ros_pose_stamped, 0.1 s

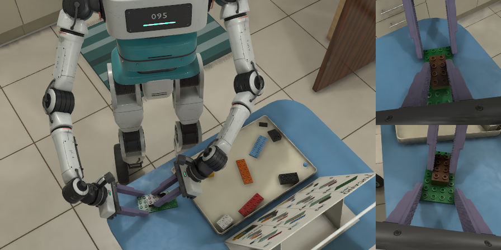R 548 -125 17, -5 73 -68, 100 6 0, 62. L 545 -73 35, 5 -71 -70, -100 -7 -1, 30. Base. Camera 1241 -133 1462, -56 12 -82, 18 98 3
right_pose: {position: {x: 0.5484, y: -0.1253, z: 0.0169}, orientation: {x: -0.628, y: -0.669, z: -0.272, w: 0.290}}
right_gripper: {position: 0.0623}
left_pose: {position: {x: 0.5447, y: -0.0728, z: 0.0345}, orientation: {x: 0.671, y: -0.631, z: 0.286, w: 0.263}}
left_gripper: {position: 0.0302}
base: {forward: 0.0000, left: 0.0000, turn_left: 0.000}

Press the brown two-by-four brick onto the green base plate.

right_pose: {position: {x: 0.5481, y: -0.1245, z: 0.0140}, orientation: {x: -0.627, y: -0.670, z: -0.272, w: 0.290}}
right_gripper: {position: 0.0525}
left_pose: {position: {x: 0.5413, y: -0.0684, z: 0.0122}, orientation: {x: 0.679, y: -0.633, z: 0.268, w: 0.257}}
left_gripper: {position: 0.0007}
